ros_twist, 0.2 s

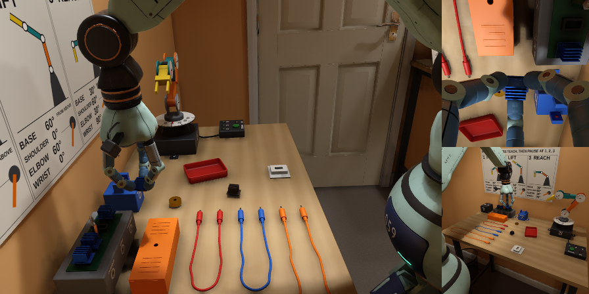R 536 -16 123, -1 -6 -100, 85 -53 2, 20, tips 0 -18 147, 16 9 147, -16 9 147. Base. Camera 371 509 433, 3 -90 -43, -100 0 -6

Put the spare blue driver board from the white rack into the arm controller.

twist: {linear: {x: 0.095, y: 0.070, z: 0.013}, angular: {x: 0.03, y: 0.02, z: 0.10}}
gripper: {position: 0.006}
thumb: {thumb_x: 0.000, thumb_y: 0.000, thumb_z: 0.000}
index: {index_x: 0.000, index_y: 0.000, index_z: 0.000}
middle: {middle_x: 0.000, middle_y: 0.000, middle_z: 0.000}
cmd_vel: {linear: {x: 0.000, y: 0.000}, angular: {z: 0.00}}
